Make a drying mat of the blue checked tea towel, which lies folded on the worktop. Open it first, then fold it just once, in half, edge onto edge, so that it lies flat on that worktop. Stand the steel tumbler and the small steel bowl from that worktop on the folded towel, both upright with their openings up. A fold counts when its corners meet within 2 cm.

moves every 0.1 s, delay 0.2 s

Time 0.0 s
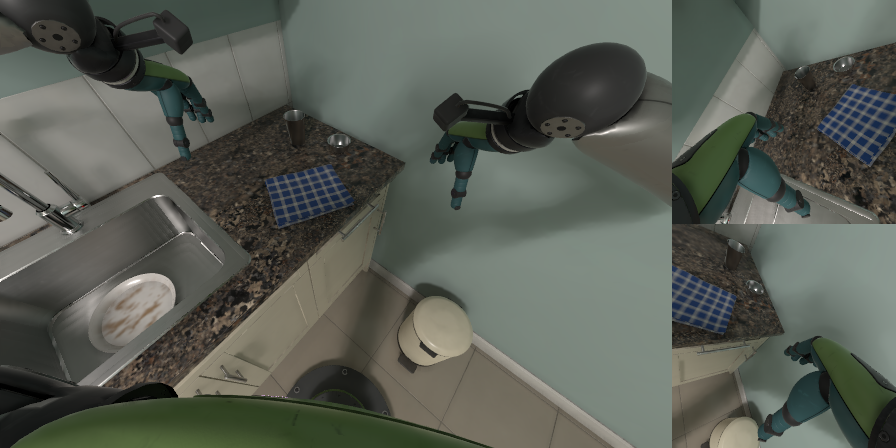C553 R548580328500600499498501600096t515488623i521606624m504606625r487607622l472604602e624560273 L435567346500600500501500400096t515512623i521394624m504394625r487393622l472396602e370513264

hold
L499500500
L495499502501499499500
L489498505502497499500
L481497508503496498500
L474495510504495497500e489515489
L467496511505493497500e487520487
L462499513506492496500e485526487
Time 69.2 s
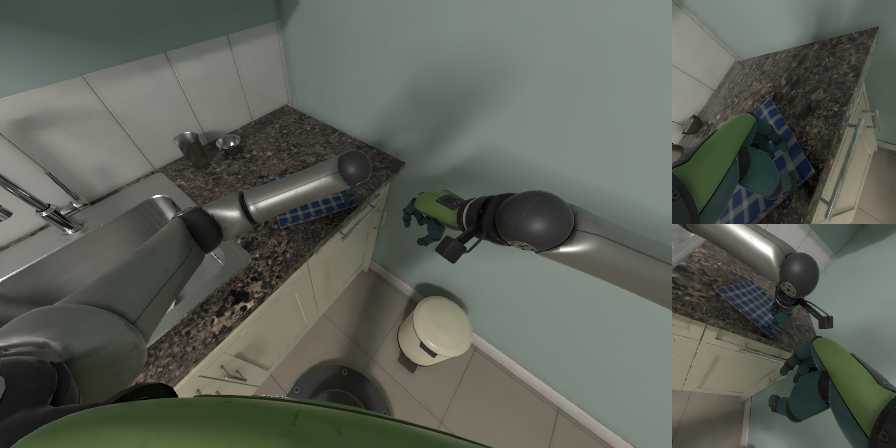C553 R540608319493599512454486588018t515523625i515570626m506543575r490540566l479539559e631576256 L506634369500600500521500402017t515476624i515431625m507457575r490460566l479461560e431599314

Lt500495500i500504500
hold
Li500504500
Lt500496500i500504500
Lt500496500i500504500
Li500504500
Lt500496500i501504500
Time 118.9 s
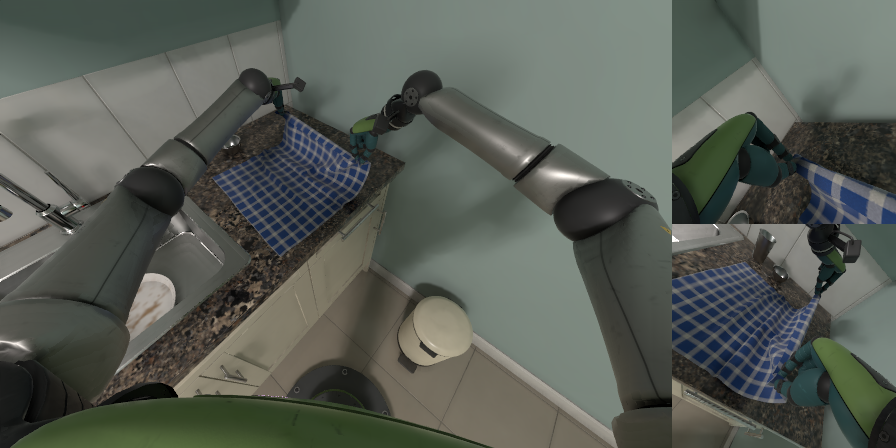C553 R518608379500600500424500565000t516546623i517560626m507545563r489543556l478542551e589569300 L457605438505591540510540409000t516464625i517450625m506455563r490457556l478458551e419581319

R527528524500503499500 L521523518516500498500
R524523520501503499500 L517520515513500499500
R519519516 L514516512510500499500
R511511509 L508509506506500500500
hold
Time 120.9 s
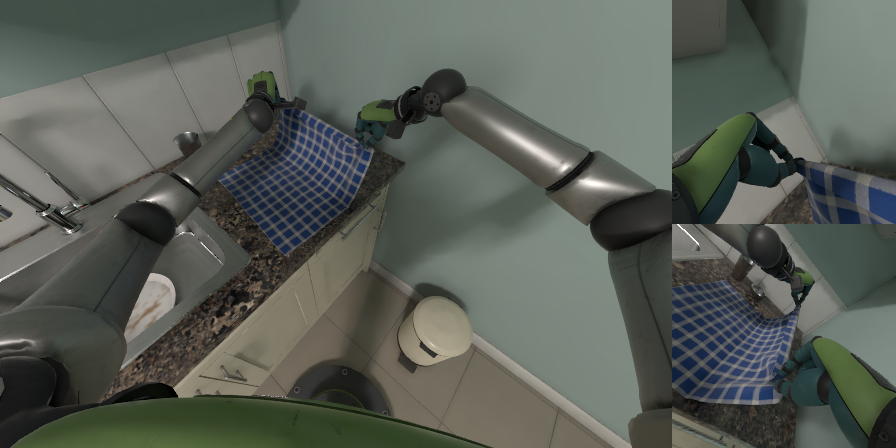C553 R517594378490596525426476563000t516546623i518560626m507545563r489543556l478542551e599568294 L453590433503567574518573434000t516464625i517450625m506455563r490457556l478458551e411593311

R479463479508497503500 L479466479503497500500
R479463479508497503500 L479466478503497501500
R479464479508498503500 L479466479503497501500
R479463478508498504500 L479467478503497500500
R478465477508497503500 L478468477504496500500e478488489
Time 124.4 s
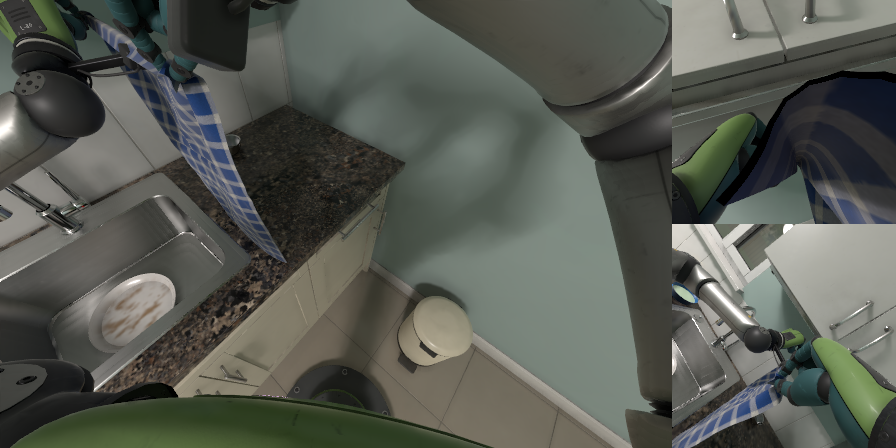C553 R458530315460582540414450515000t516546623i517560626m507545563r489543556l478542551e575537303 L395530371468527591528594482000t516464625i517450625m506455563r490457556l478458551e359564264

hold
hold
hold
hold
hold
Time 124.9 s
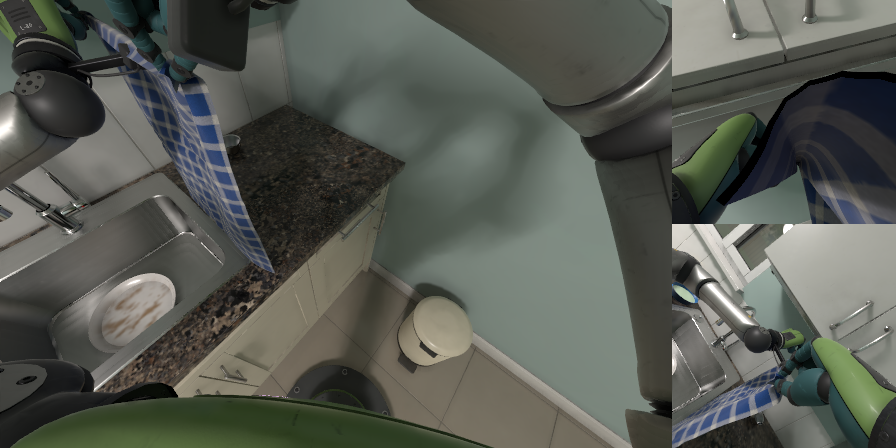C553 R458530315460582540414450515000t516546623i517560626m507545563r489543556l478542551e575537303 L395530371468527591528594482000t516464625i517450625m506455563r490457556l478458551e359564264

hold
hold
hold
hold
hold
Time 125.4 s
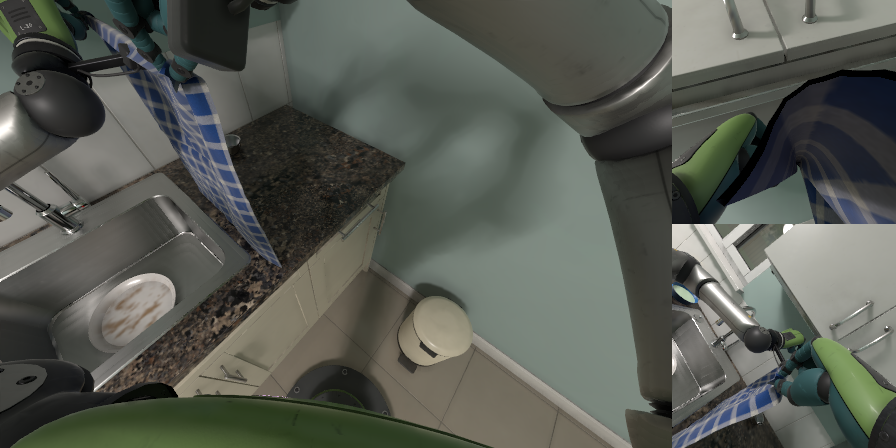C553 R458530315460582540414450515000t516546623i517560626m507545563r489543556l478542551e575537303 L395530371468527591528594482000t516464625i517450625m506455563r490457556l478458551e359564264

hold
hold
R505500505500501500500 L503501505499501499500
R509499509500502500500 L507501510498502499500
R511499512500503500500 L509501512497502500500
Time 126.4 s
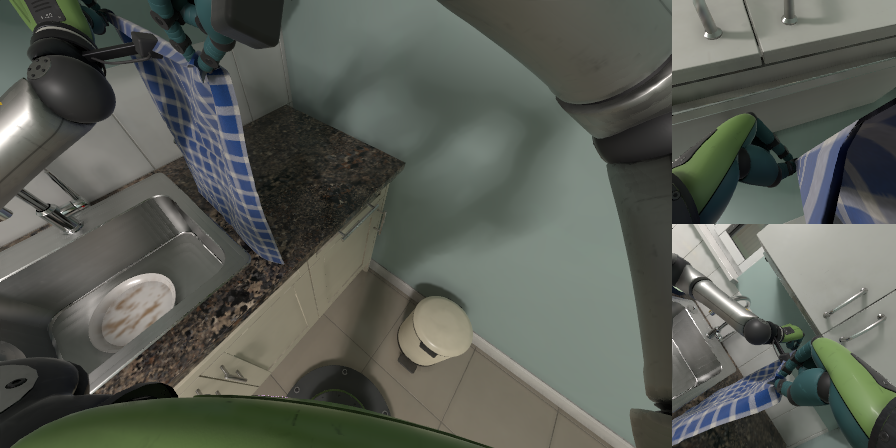C553 R464530322464583542415452521000t516546623i517560626m507545563r489543556l478542551e579537302 L400530378473532591529593476000t516464625i517450625m506455563r490457556l478458551e363571272

R525522529498505496500 L524521529489506498500e518509527
R525523529498505496500 L523521528490506498500e518509525
R524525528498505496500 L523525528490505498500e519510523
R523528527497505497500 L522527526491505499500
R522530525497505498500 L521529525492504499500
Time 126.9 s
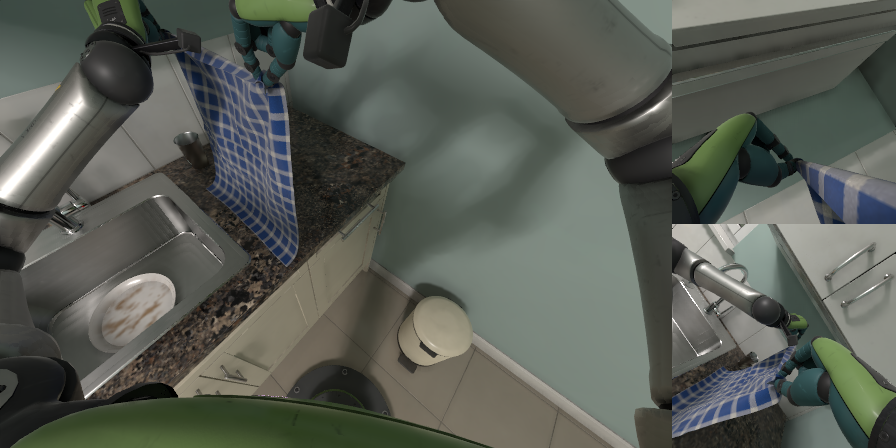C553 R476540335472586542414458528000t516546623i517560626m507545563r489543556l478542551e587543301 L412540391483548586529586458000t516464625i517450625m506455563r490457556l478458551e372578286

R521533524497505498500 L520531524493504499500
R520534524497505498500e512515495 L520533524493504499500
R519533523497506498500 L519533523493504499500
R520533523497506498500 L519532523493503499500
R519533523497505499500 L519532523493503499500e517505514
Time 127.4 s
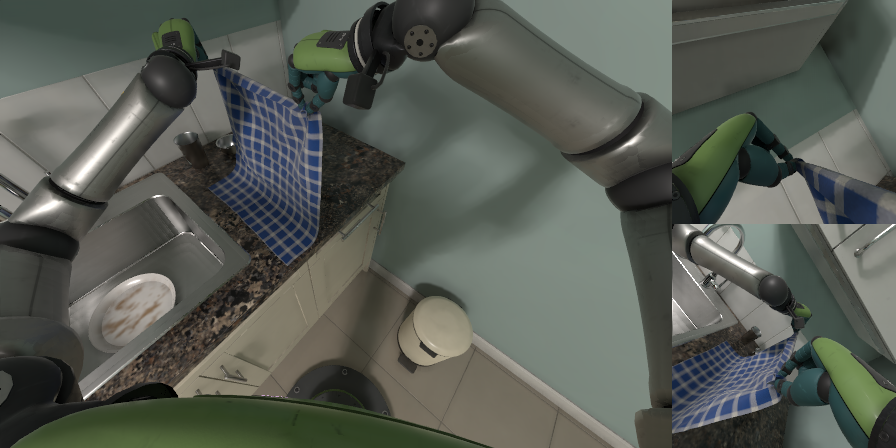C553 R489559350480590538415464540000t516546623i518560626m507545563r489543556l478542551e594552298 L425559406491562578527577442000t516464625i517450625m506455563r490457556l478458551e382584295

R519533523497505499500 L519533524493504500500
R520533523496506498500 L519532524493504500500
R519533523496505498500 L519532523493503499500
R519532523495505498500 L518532522494503499500
R519532522494505498500 L518532522496503500500
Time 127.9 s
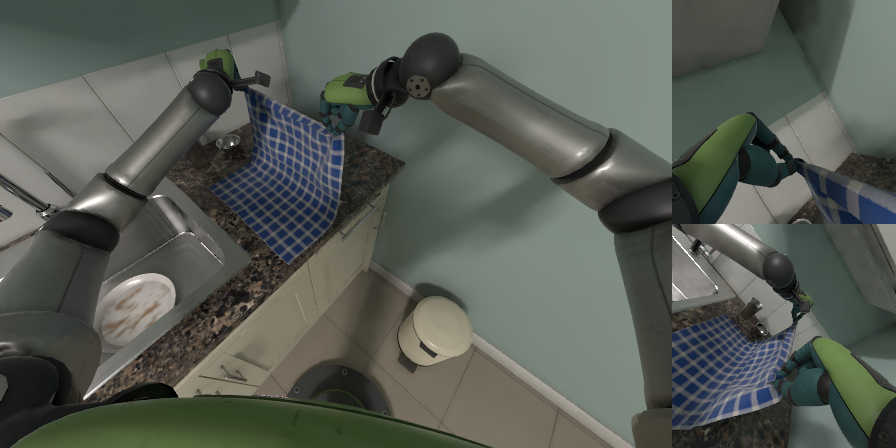C553 R500577362487593534419470551000t516546623i518560626m507545563r489543556l478542551e597561296 L436577419496572569523568430000t516464625i517450625m506455563r490457556l478458551e392587303

R518532522494505498500 L518532522496503500500
R517531522493504498500e496506502 L517530521497503500500
R517530522492504497500 L517530520498503500500
R517530521492504497500 L517531520498502500500e523502510
R517531520492504498500 L517530520498502500500
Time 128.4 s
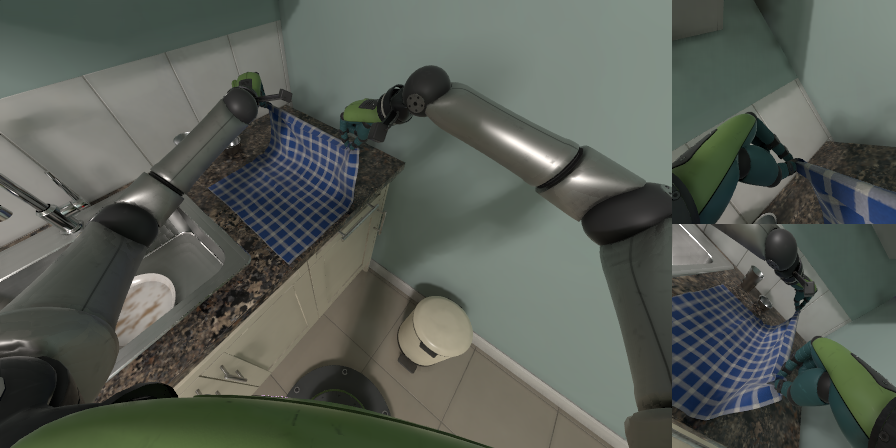C553 R510594374492597523423480560000t516546623i518560626m507545563r489543556l478542551e597567296 L446595430501578563519562424000t516464625i517450625m506455563r490457556l478458551e404591309

R518531522491504498500 L517529521499502500500
R516530521491504498500 L516530520499502500500
R516531521492504497500 L516531520498503500500
R516530519493503497500 L515529518498503501500
R513528516495503499500 L511527514499504502500
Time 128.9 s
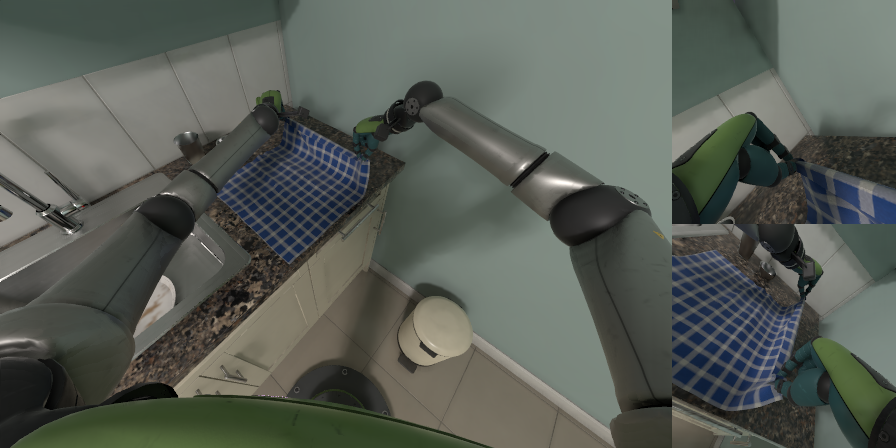C553 R519612385498600507427494568000t516546623i518560626m507545563r489543556l478542551e590571299 L455612441503580560516559421000t516464625i517450625m506455563r490457556l478458551e419592315

R510527512497503499500 L507525510500505503500
R507525508 L504523506500505503500
R506523507 L503523504499505504500
R505522506500501500500 L502521503499505504500
R504520505 L502518503500505503500
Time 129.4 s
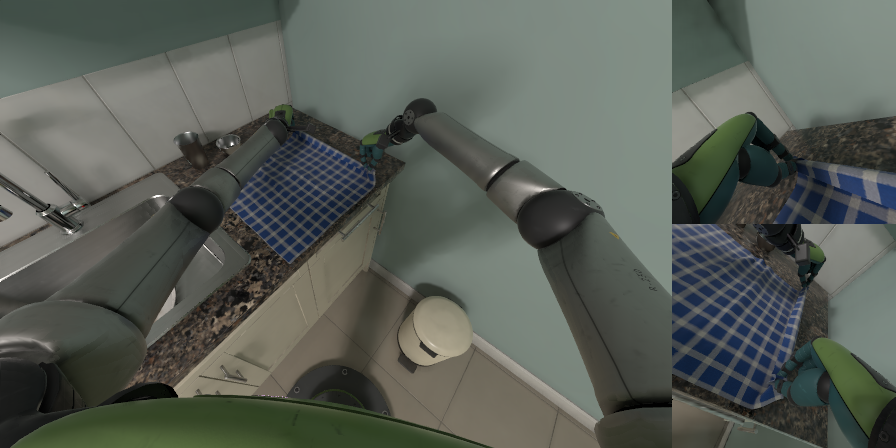C553 R525626392500600500430500571000t516546623i518560626m507545563r489543556l478542551e581576301 L460626447505581558506558419000t516464625i517450625m506455563r490457556l478458551e433590318

R503511503 L501510502
R501504501
hold
hold
R500489499e506492501 L502489502
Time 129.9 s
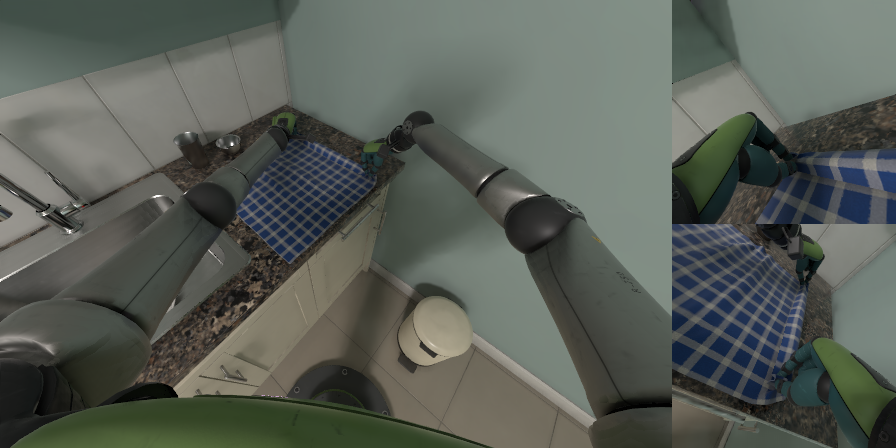C553 R527633394500600500430500572000t516546623i518560626m507545563r489543556l478542551e578579302 L461632448505582558500558418000t516463625i517450625m506455563r490457556l478458551e439589320

R499479498e508487501 L504477504500499499500
R499474498 L504470504500498499500
R499474499 L503471504500498499500
R499474499 L504472504501499498500
R499475498 L505472504501499498500
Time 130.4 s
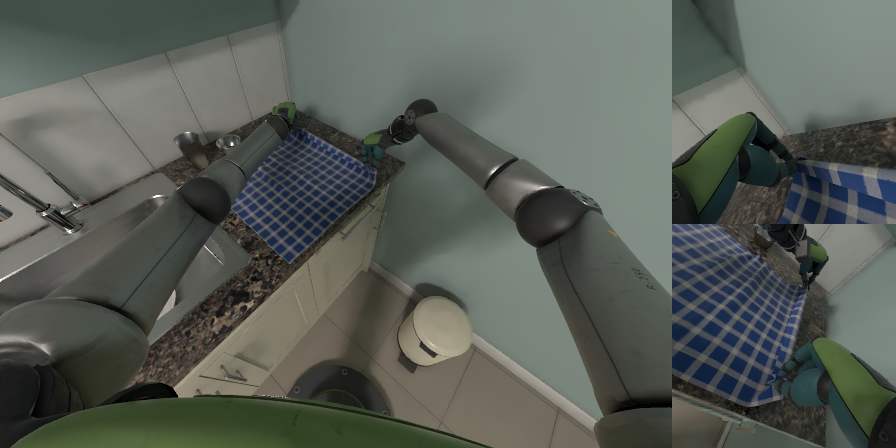C553 R526624393500600500430500572000t516546623i518560626m507545563r489543556l478542551e580575302 L463622449505581558502558418000t516463625i517450625m506455563r490457556l478458551e437586321

R500476498 L504473504
R499479499 L503477503500499499500
R500488500 L501486502
R500496500
hold
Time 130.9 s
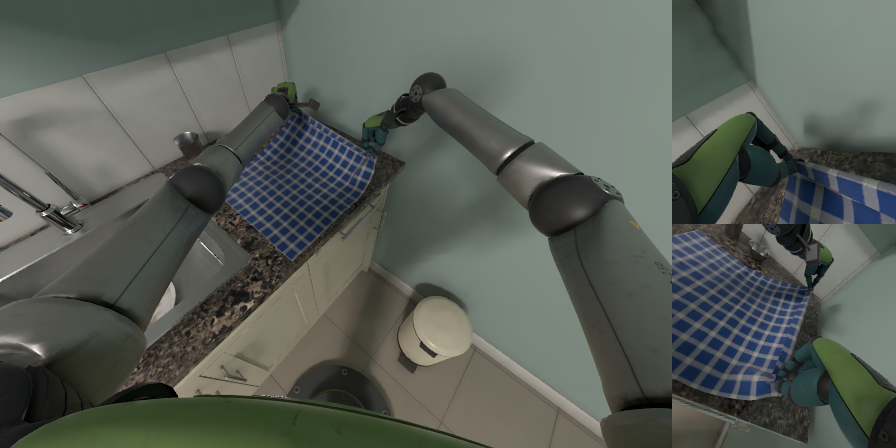C553 R526612393500600500430500572000t516546623i518560626m507545563r489543556l478542551e582570302 L465609451506581559505558419000t516463625i517450625m506455563r490457556l478458551e436581322

hold
hold
hold
R492491490500499500500 L492492492494499501500e481494500
R484481480500498500500 L484483483488499501500
R480475475500497500500e512488497 L479478477485499501500
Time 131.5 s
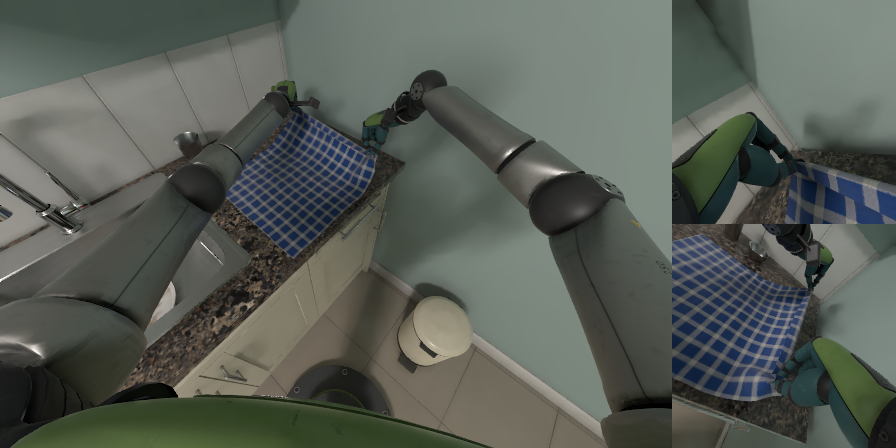C553 R525611392500600500430500572000t516546623i518560626m507545563r489543556l478542551e582569302 L465608451506582558505557418000t516463625i517450625m506455563r490457556l478458551e436581322

R480475475500497500500 L480480476484500501500
R480475474500497500500 L480479476483500502500
R478474473 L479477475483500502500
R479474474499498500500 L480478475483500501500
R479475474499497500500 L478479475483500501500
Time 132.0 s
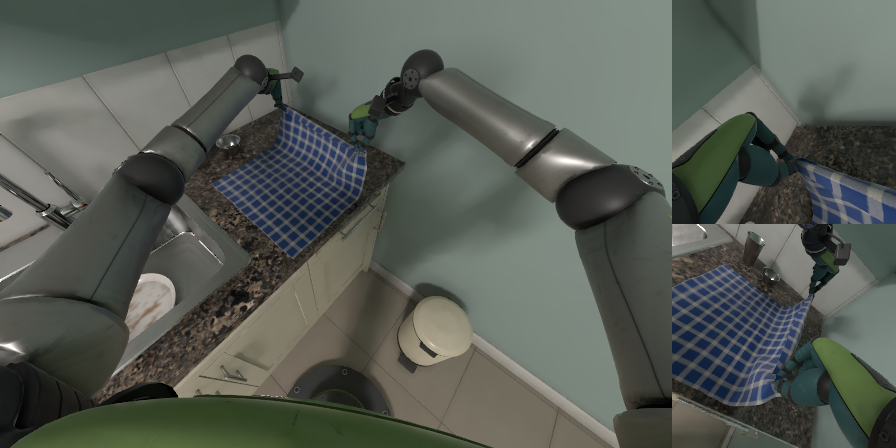C553 R514598379500600500427500568000t516546623i518560626m507545563r489543556l478542551e588564301 L454597438503594533505533406000t516463625i517450625m506455563r490457556l478458551e421575321

R476481471500497500500 L476484473484500501500
R474487469500496500500e499490501 L474490470485500501500
R474497469499496500500 L472499469488500501500
R474506470499497500500 L472508469492500501500
R476515473500497500500 L474516471495500501500
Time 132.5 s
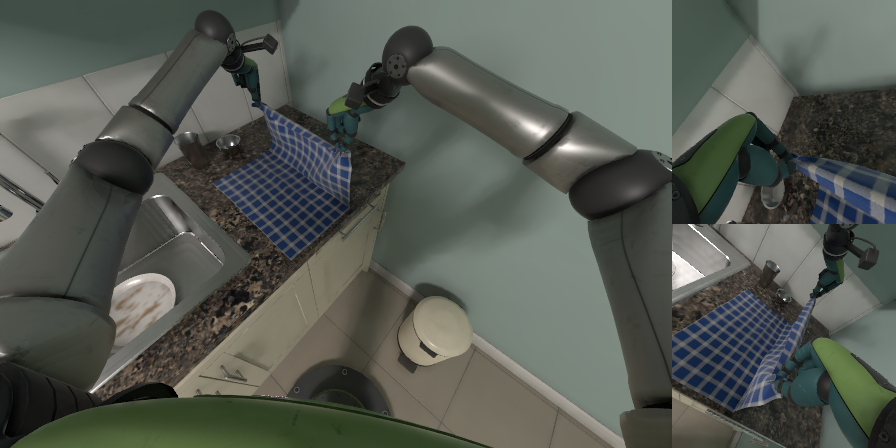C553 R501588363500600500423500564000t516546623i518560626m507545563r489543556l478542551e588558301 L441590422501600506505506400000t516463625i517450625m506455563r490457556l478458551e412567320

R477519475500497500500 L475521473
R478521476499497500500 L476522474
R478523476499497500500 L476523474e467511475
R479523477500497500500 L477523475
R480523478 L478523476
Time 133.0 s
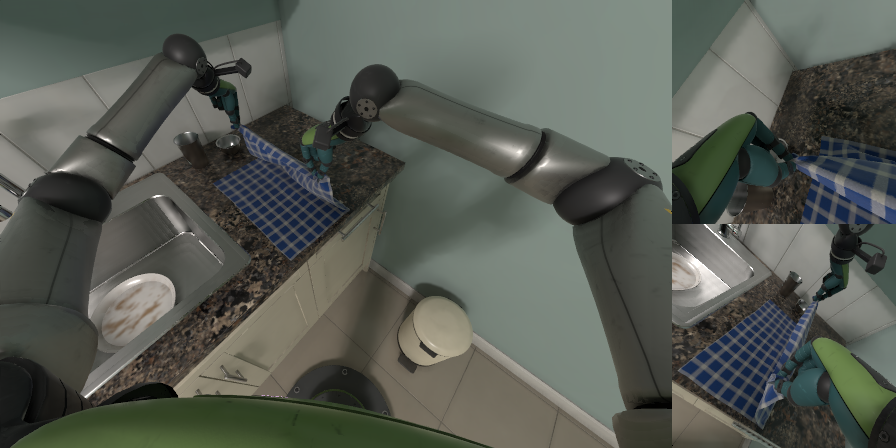C553 R488597349500600500420500560000t516546623i518560626m507545563r489543556l478542551e585562302 L427599407499600501505501400000t516463625i517450625m506455563r490457556l478458551e395574310

R481524478500498501500 L479524478
R483525480e493511501 L481523482
R486525483500499500500 L484523485500501500500
R488525484500499500500 L486523487
R490524485 L487522489
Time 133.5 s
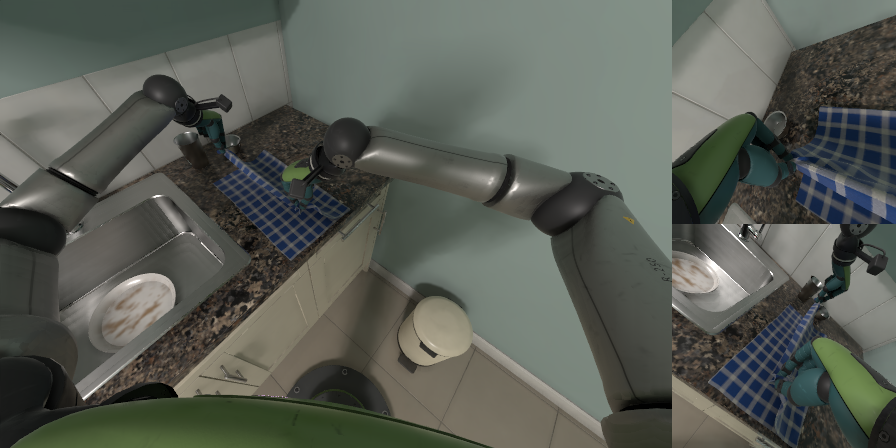C553 R478610337500600500418500557000t516546623i518560626m507545563r489543556l478542551e581569303 L416612396499600501505501400000t516463625i517450625m506455563r490457556l478458551e380579296

R491524486 L488522490
R490524486 L488522490
R490524486 L488521490
R491523487 L488520491
R493521488 L489518492
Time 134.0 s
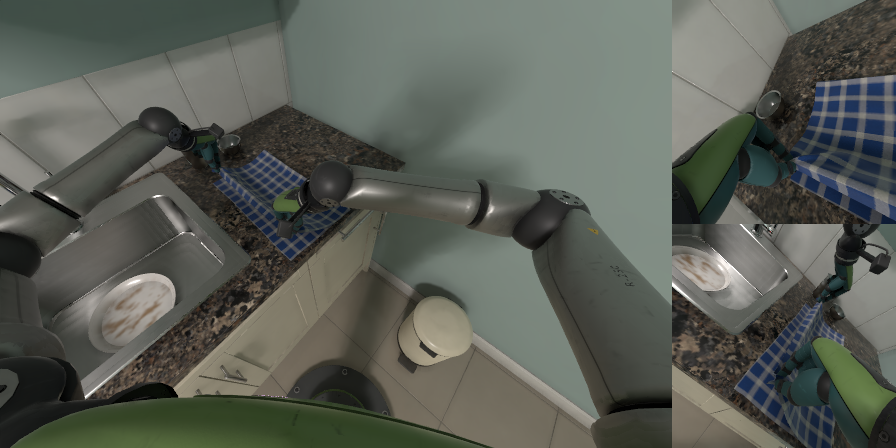C553 R472623330499600500417500556000t516546623i518560626m507545563r489543556l478542551e578576302 L409624389499600501504501400000t516464625i517450625m506455563r490457556l478458551e374581288

R496512492 L493511495
R499504496500500500500
hold
hold
hold
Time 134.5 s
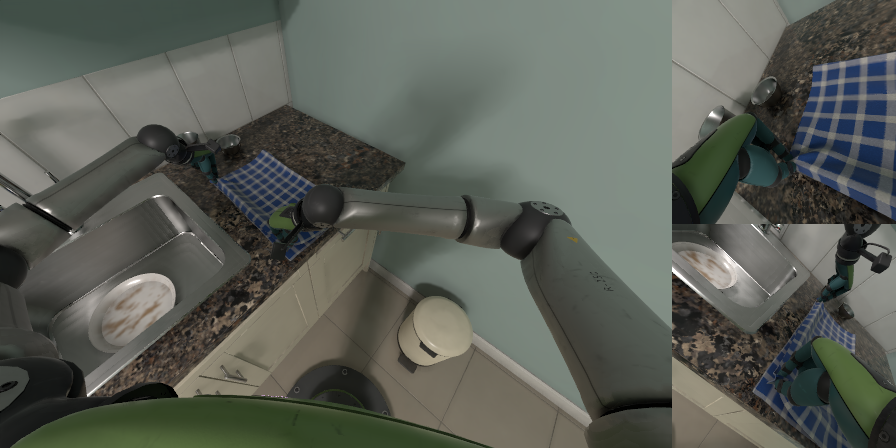C553 R470630326499600500418499557000t516546623i517560626m507545563r489543556l478542551e575582302 L406630386500600501504501400000t516464625i517450625m506455563r490457556l478458551e372582283

hold
R500504499500501500500 L498504503501501500500
R498508499500502500500 L498509504501502500500
R497510498500502500500 L499511504500502500500
R498509498500502500500 L499510504500502500500
R500505499 L499506503
hold
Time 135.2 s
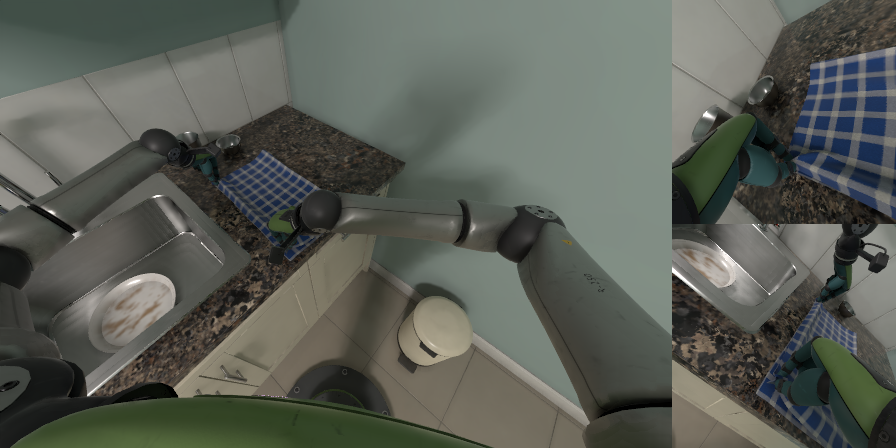C553 R469633325499600501419499558000t515547623i517560626m507545563r489543556l478542551e574584301 L406633387500600501502501400000t516464625i517450625m506455563r490457556l478458551e372583284

R501501500
hold
hold
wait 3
Rt502513495 Lt501479492i504519491
Rt501502498i500489496m500499503r500499502l500499501 Lt500489495i501508496m500501503r500501502l500501501
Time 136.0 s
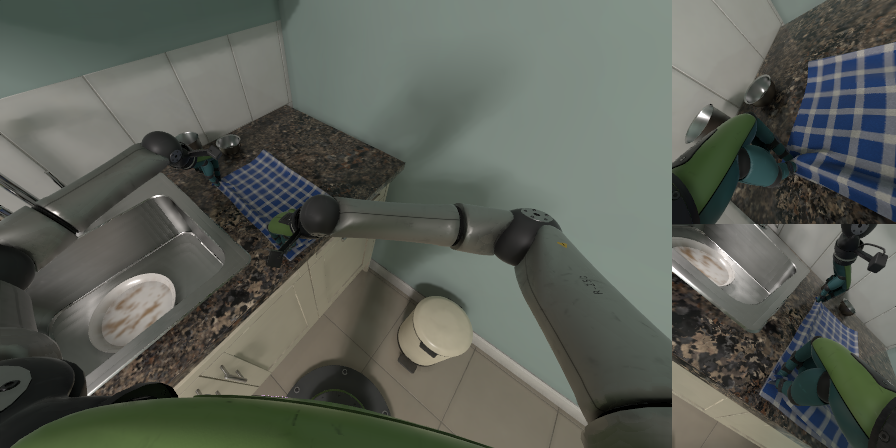C553 R468634325499600501420498559000t515547623i517561626m507545563r489543556l478542551e574585301 L406635388500600501501501400000t516464625i517450625m506455563r490457556l478458551e372583284

Rt500486501i498501499m500500506r500499504l501499503 Lt499504498i499490500m500500506r500502506l501502506
Rt500477501i498508499m500498508r500498509l501498508 Lt499512499i498481500m500502509r500503508l501502507
Rt500476501i498510500m500500504 Lt499514500i498479500m500502506
Rt500485501m500500502 Lm500501504r500501505l500501504
Rt500495500i500503500m500500502 Li500494500m500500502r500500502l500500502
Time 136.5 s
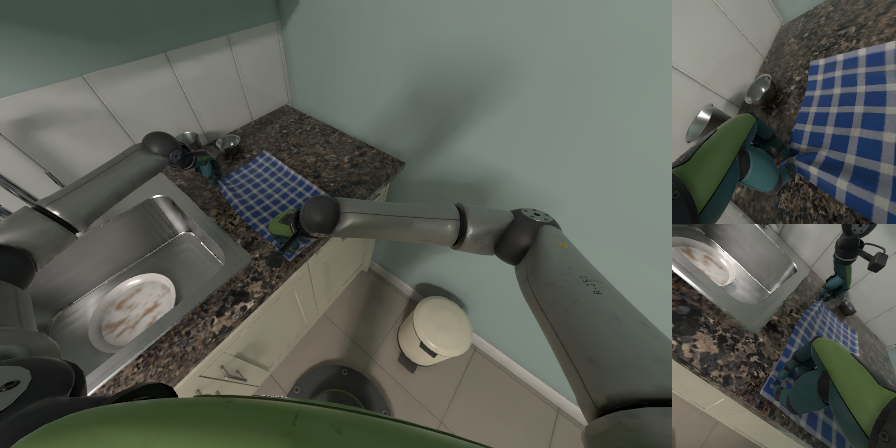C553 R469634325499600501419499559007t515532624i516565625m507544570r490541562l479540556e574585301 L405635388500600501501501400007t515470624i516439625m506456570r490460563l479461557e373583284

Rm500500502r500499501l500500501 Lt500501500i500500501l500500501
Rt500501500m500500502 Lt500499500m500499502
Rm500500502
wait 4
R500484500e500488504 L500484500
R500468500e500479507 L500469500
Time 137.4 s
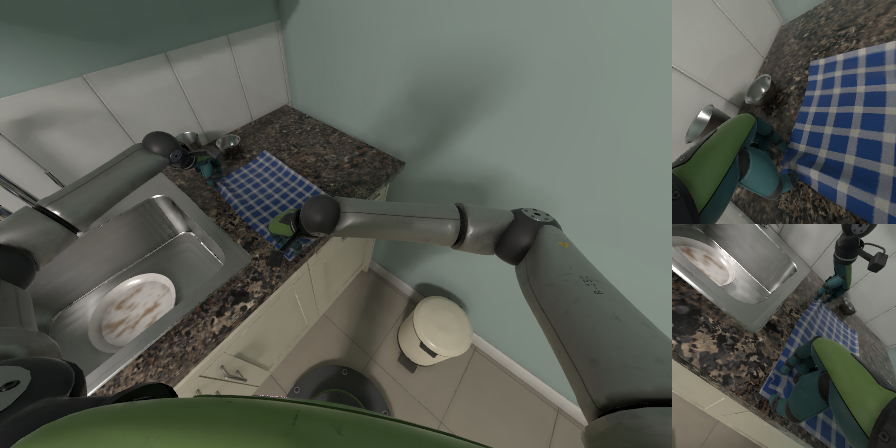C553 R469634325499600501419499559018t515524624i515570625m507544574r490540566l478539560e574585301 L406635388500600501501501400018t515477624i515430626m506456574r490460566l479461560e373583284

R500463500 L500463500
R500469500 L501469500
R500481500 L500481500
L500493500499500500500
R500499500
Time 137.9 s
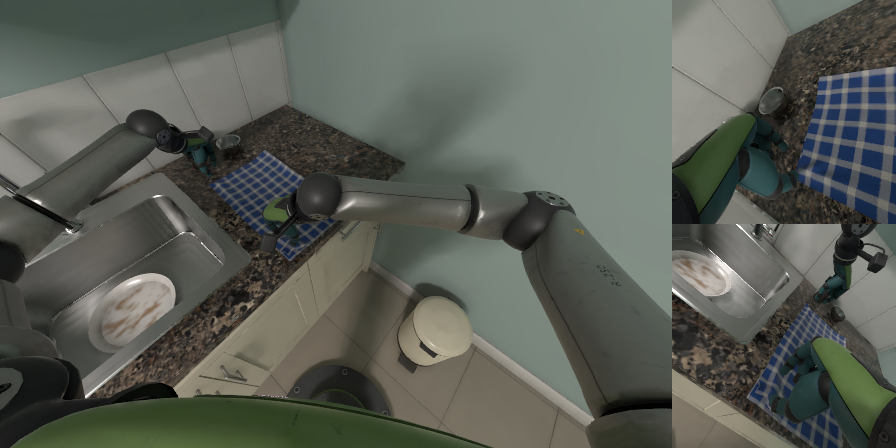C553 R469620325499600501420499559018t515524624i515570625m507544574r490540566l478539560e574577303 L406621388500600502501502400018t515476624i515430626m506456574r490460566l479461560e372579285

hold
L502500501500499500500
L511500510500494500500
L521500519500488500500e519506524
L529501525500484500500
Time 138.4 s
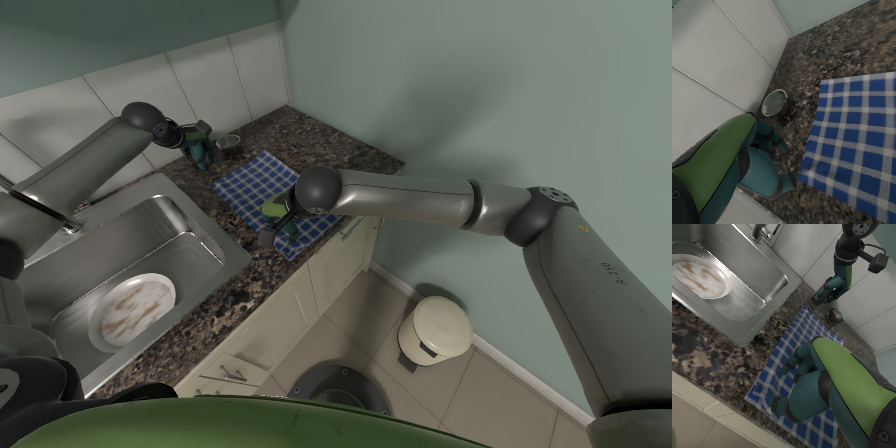C553 R469618325499600501419499559018t515524624i515570625m507544574r490540566l478539560e574576304 L406619388500600501502501400018t515476624i515430626m506456574r490460566l479461560e372579285

L531500527500483500500
L532500528500482501500
L532500529500481501500
L532501528501482500500
L531503527501483500500
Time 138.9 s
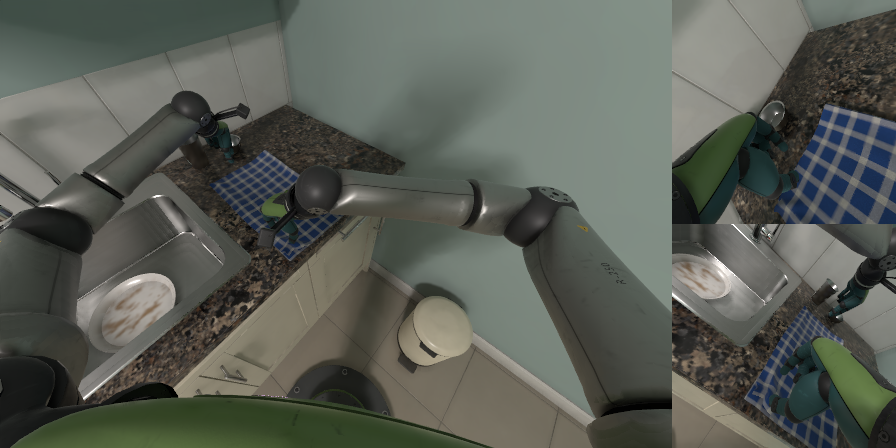C553 R469618325499600501419499559018t515524624i515570625m507544574r490540566l478539560e574576303 L420620401500600500530500404018t515476624i515430626m506456574r490460566l479461560e388583302

L528508525500484501500
L526513524500485501500
L522518521500487501500
L517519517501490501500
L511518511
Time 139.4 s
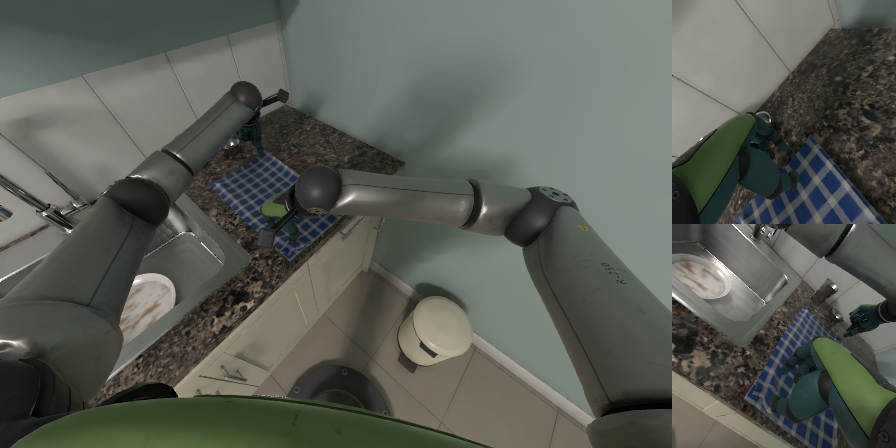C553 R469618325499600501419499559018t515524624i515570625m507544574r490540566l478539560e574576303 L436623415500600500558500419018t515476624i515430626m506456574r490460566l479461560e414583317

L506516506
L503513504500500500500
L503510504
L503508505
L503507504
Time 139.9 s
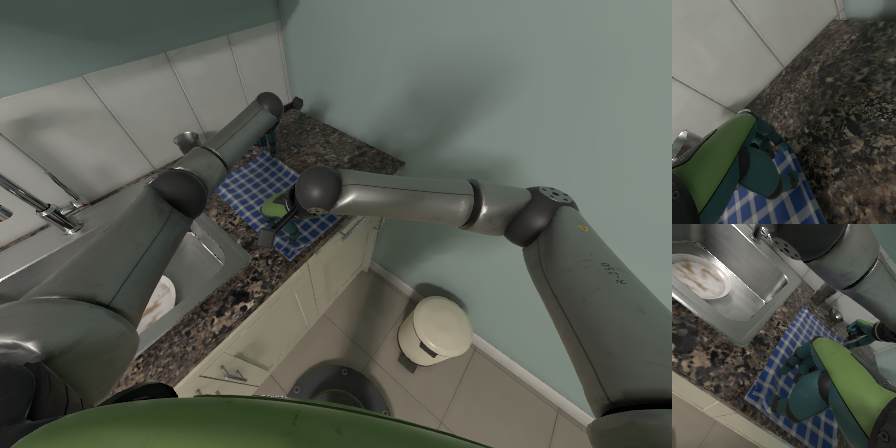C553 R469618325499600501419499559018t515524624i515570625m507544574r490540566l478539560e574576304 L442632421499600500565501424018t515476624i515430626m506456574r490460566l479461560e428582321

L502504502
hold
hold
R516493504500502500500 L500484500
R533485508500504499500 L499467501
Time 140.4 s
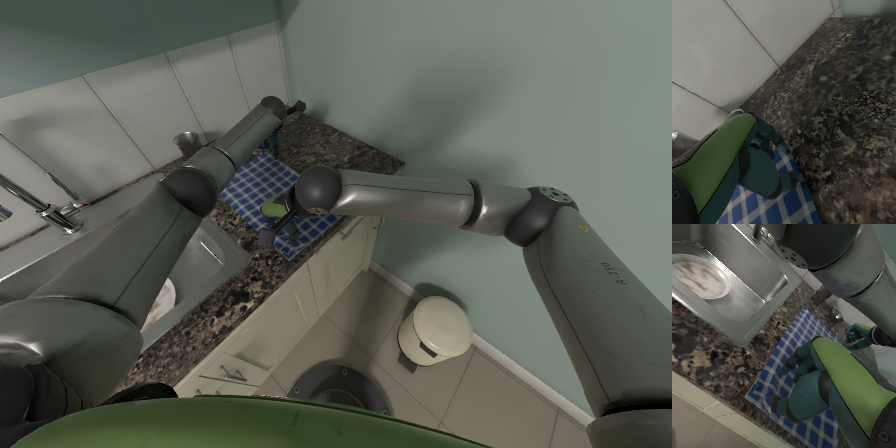C553 R469618325499600501419499559018t515524624i515570625m507544574r490540566l478539560e574576304 L443635422499600500565501424018t515476624i515430626m506456574r490460566l479461560e432582322

R543480510500504500500 L491459502501503500500e482484501
R546479510499504500500 L480463504502508501500
R547479510499505499500e539484485 L469477506503512502500
R547479510500505499500e537483484 L464490509504515502500
R548480508500507500500e537486481 L460497509504516502500
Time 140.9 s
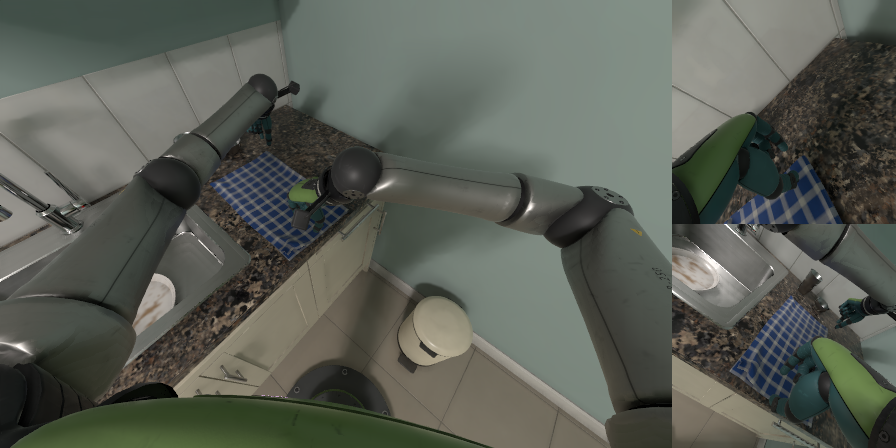C553 R486611329499600501423499564018t515524624i515570625m507544574r490540566l478539560e589572299 L439620424498600502561503421018t515476624i515430626m506456574r490460566l479461560e425577322

R549481505499509500500 L460498509504516501500
R549482502499512500500 L461498509504516501500
R550483500500514499500 L461498509505516502500
R549485497500516499500 L465498508505514502500
R547487495499517500500 L472499506504511501500
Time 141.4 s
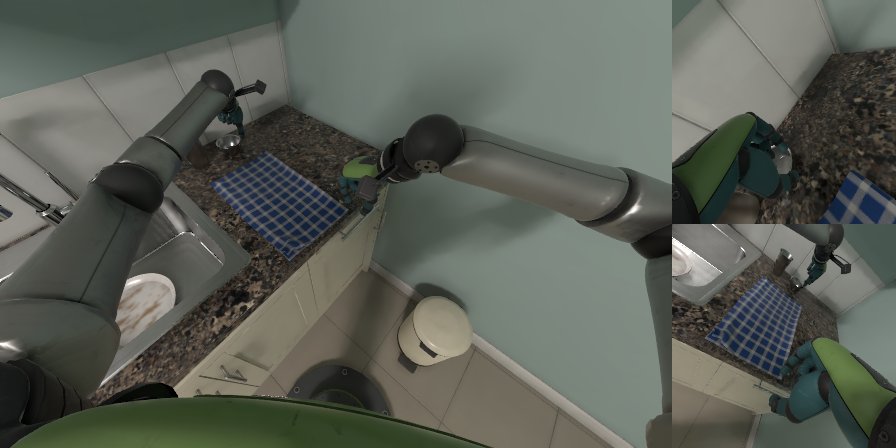C553 R512600332499600500434499575018t515524624i515570625m507544574r490540566l478539560e609565288 L419616429497599510535510407018t515476624i515430626m506456574r490460566l479461560e410577317

R547488494499518500500e527490471 L484499504502507501500
R545489494500517500500e524489471
R539490495500515499500
R532491496500513499500
R518495498500507500500
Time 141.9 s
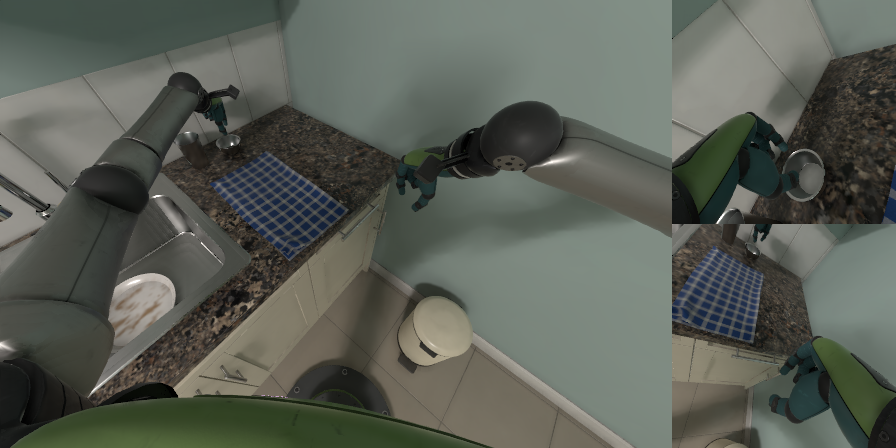C553 R538593329499600500461499592018t515524624i515570625m507544574r490540566l478539560e624560272 L407616432497599516518516403018t515476624i515430626m506456574r490460566l479461560e406576316

hold
hold
R499500500499500499500
hold
R500500500
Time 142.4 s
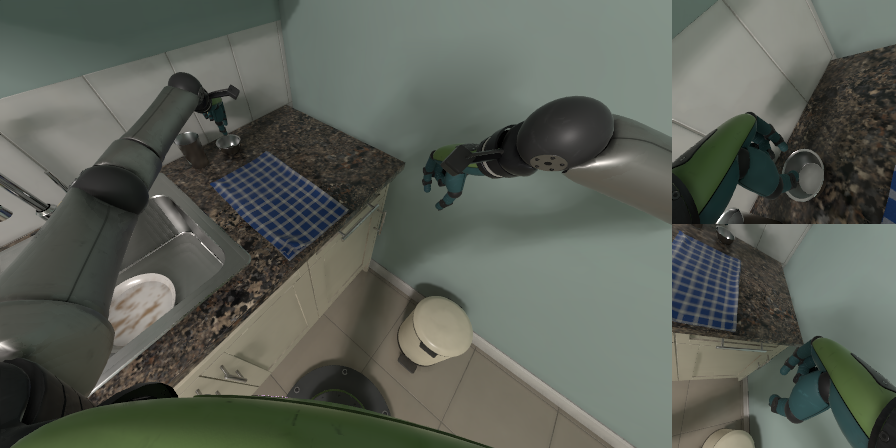C553 R547590328499600501472499596018t515524624i515570625m507544574r490540566l478539560e628559266 L407616432497599516518516403018t515476624i515430626m506456574r490460566l479461560e406576316

hold
Lt500504501i500495501m500500504r500500501
Lt500514502i500484501m499498519r500501514l501502505
Lt500527501i501473500m497477542r498489540l501500525
Lt500530498i504474498m496446545r496455554l497477546
Lt500523497i506482498m498447531r496440542l491443540
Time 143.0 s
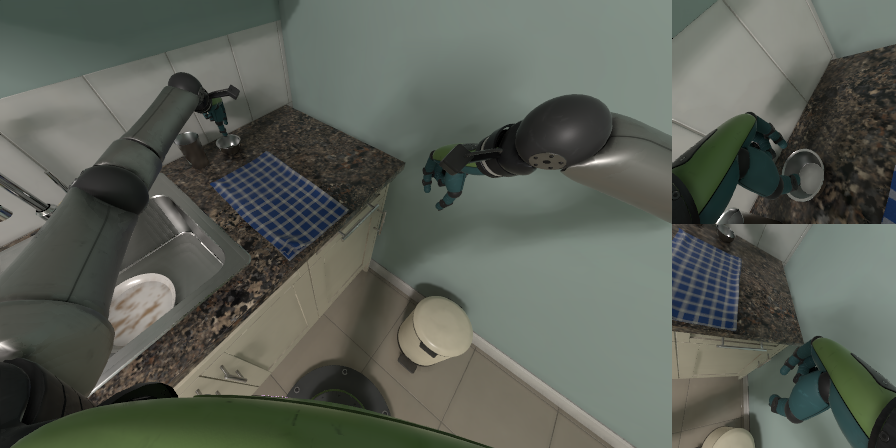C553 R547590328500600500472500596018t515524624i515570625m507544574r490540566l478539560e628559266 L407616432497599516518516403031t515484626i515420627m506456586r490462574l479462562e406576316

Li505490498m500461510r499449517l492440519
Lm501481500r501474501l495457498
Lm501491499r501487498l500484495
Li500499500l501494497
Lr500495499l501497498
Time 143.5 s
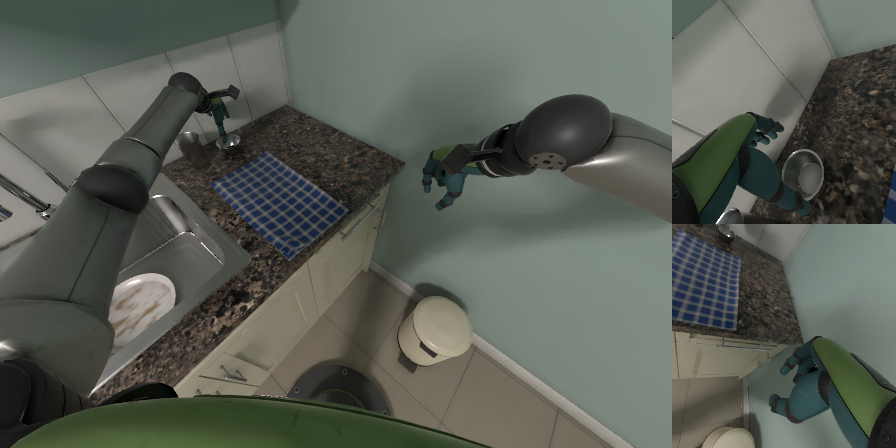C553 R547590328500600500472500596018t515524624i515570625m507544574r490540566l478539560e628559266 L407616432497599516518516403096t515512623i521395624m504396626r487399623l471400605e406576316

hold
hold
hold
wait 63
L499517499
L497534497
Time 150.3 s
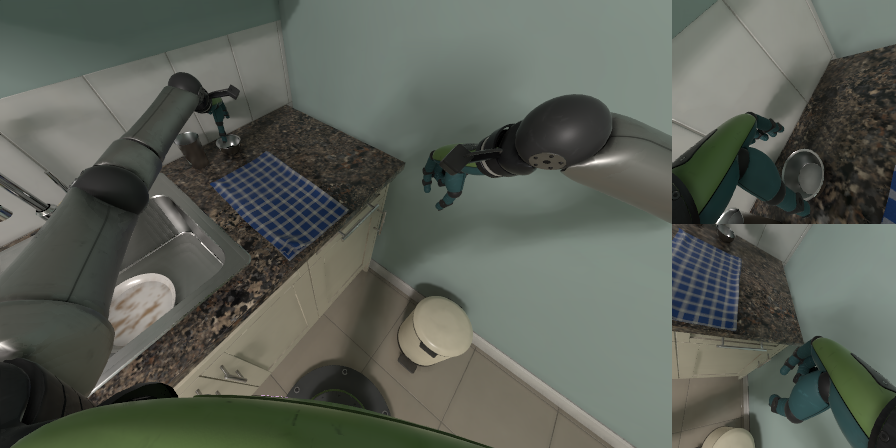C553 R547590328500600500472500596018t515524624i515570625m507544574r490540566l478539560e628559266 L407616432497599516518516403096t515512623i521396625m504394625r487393622l472397603e406576316

L498538497
L499530499
L500517500
L500505500
L500501500500499500500
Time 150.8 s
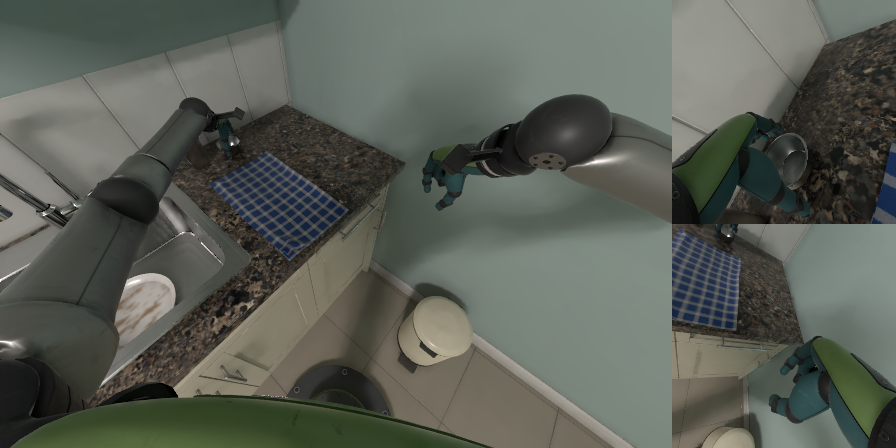C553 R547590328500600500472500596018t515524624i515570625m507544574r490540566l478539560e628559266 L406631431497599515518516403096t515512623i521396625m504394625r487393622l472397603e408581315

hold
hold
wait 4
Lt500490502i500505501m500505500r500505500l500504502
Lt500484502i500511501m500511500r500511500l500509504
Lt500484501i500511500m500512500r500511500l500510505
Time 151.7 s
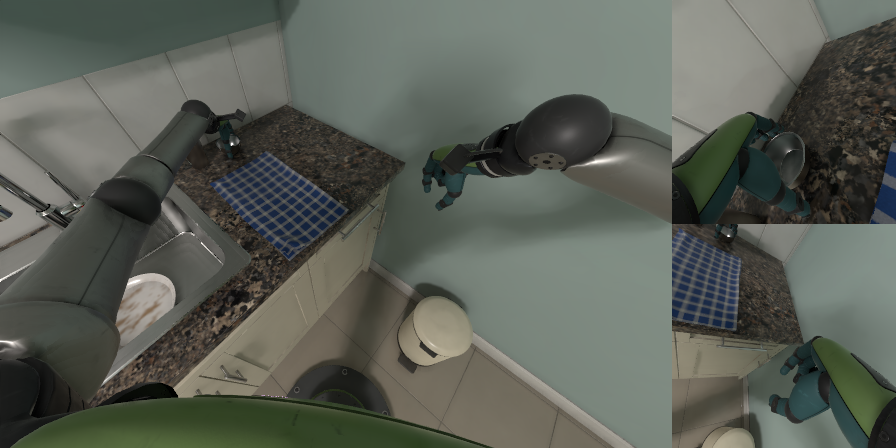C553 R547590328500600500472500596018t515524624i515570625m507544574r490540566l478539560e628559266 L406631431497599516519516403096t515512623i521396625m504394625r487393622l472397603e409582315

Lt500489500m500512500r500511500l500511503
Lt500490500i500507499m500512500r500511500l500512501
Lt500503500i500496500m500512500r500511500l500506500
Lt500494500i500502500m500499500r500504500l500497500
Lt500483500i500506501m500498500
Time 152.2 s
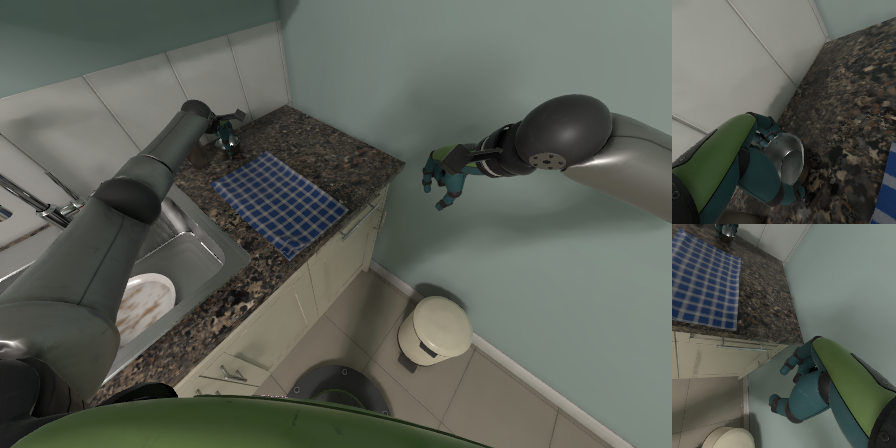C553 R547590328500600500472500596018t515524624i515570625m507544574r490540566l478539560e628559266 L406631431497599516519516403071t515496624i521409625m504410625r487411622l473417609e409582315

Lt501471498i500512501m500499500
Li500511500m500505499r500502500
Lt501478497i499512500m500508499
Lt501480498
Lt500479498
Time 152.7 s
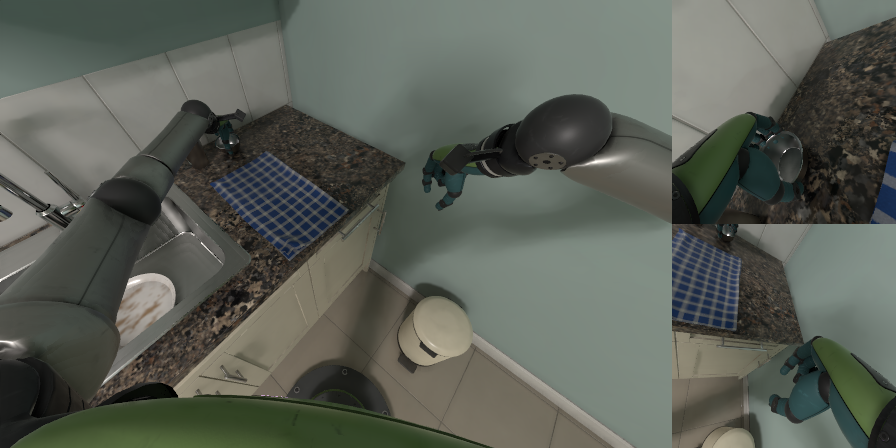C553 R547590328500600500472500596018t515524624i515570625m507544574r490540566l478539560e628559266 L406631431497599516519516403068t515491625i522409625m504408625r487411622l473411609e409582315

Lr501503500
hold
L501492499
L502477497
L508471490500502500500e478494491
L520480477500504500500
L529494465499505500500
